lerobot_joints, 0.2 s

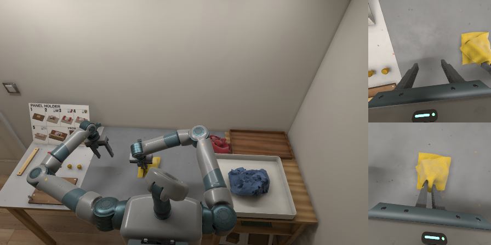R joints 97 -8 -101 98 -100 82 -72, 506 186 92, 27 0 -96, 0 -100 0, 14. L joints 72 68 -64 101 -87 94 34, 560 443 118, 0 -17 -98, 4 -98 17, 77. Torso joints 652. Base. Camera -355 -85 1349, 71 2 -70, 5 -100 2
{"right_j1.pos": 97.1, "right_j2.pos": -8.5, "right_j3.pos": -100.7, "right_j4.pos": 97.7, "right_j5.pos": -99.8, "right_j6.pos": 81.6, "right_j7.pos": -72.5, "right_grip.pos": 11, "left_j1.pos": 71.7, "left_j2.pos": 68.2, "left_j3.pos": -64.3, "left_j4.pos": 100.7, "left_j5.pos": -86.8, "left_j6.pos": 94.2, "left_j7.pos": 33.8, "left_grip.pos": 60, "t1.pos": 652.4, "forward.pos": 0.0, "left.pos": 0.0, "turn_left.pos": 0.0}

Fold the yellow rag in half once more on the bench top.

{"right_j1.pos": 100.1, "right_j2.pos": -6.2, "right_j3.pos": -100.2, "right_j4.pos": 101.8, "right_j5.pos": -101.1, "right_j6.pos": 82.8, "right_j7.pos": -70.6, "right_grip.pos": 6, "left_j1.pos": 71.7, "left_j2.pos": 68.2, "left_j3.pos": -64.4, "left_j4.pos": 100.7, "left_j5.pos": -86.9, "left_j6.pos": 94.2, "left_j7.pos": 33.8, "left_grip.pos": 60, "t1.pos": 652.4, "forward.pos": 0.0, "left.pos": 0.0, "turn_left.pos": 0.0}
